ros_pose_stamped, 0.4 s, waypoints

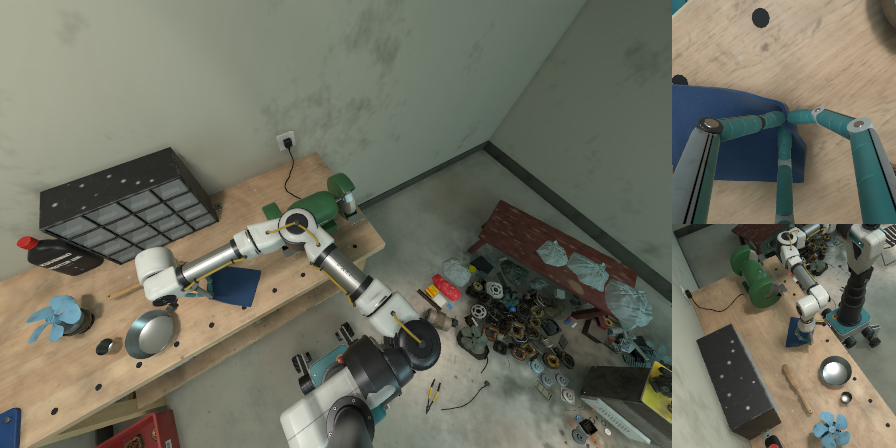R 526 249 918, 0 0 -100, 91 42 0, 3, tips 0 -5 200, 8 6 200, -7 5 200. Camera 118 -35 1788, 42 -25 -87, -52 -85 0
pose: {position: {x: 0.5262, y: 0.2491, z: 0.9184}, orientation: {x: 0.538, y: 0.843, z: 0.001, w: 0.000}}
gripper: {position: 0.0032}
thumb: {thumb_x: 0.0000, thumb_y: -0.0052, thumb_z: 0.2005}
index: {index_x: 0.0079, index_y: 0.0061, index_z: 0.1997}
middle: {middle_x: -0.0071, middle_y: 0.0052, middle_z: 0.2004}

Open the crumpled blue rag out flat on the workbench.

pose: {position: {x: 0.5263, y: 0.2492, z: 0.9184}, orientation: {x: 0.538, y: 0.843, z: 0.003, w: 0.000}}
gripper: {position: 0.0137}
thumb: {thumb_x: 0.0000, thumb_y: -0.0183, thumb_z: 0.1988}
index: {index_x: 0.0154, index_y: 0.0091, index_z: 0.1987}
middle: {middle_x: -0.0157, middle_y: 0.0092, middle_z: 0.1983}
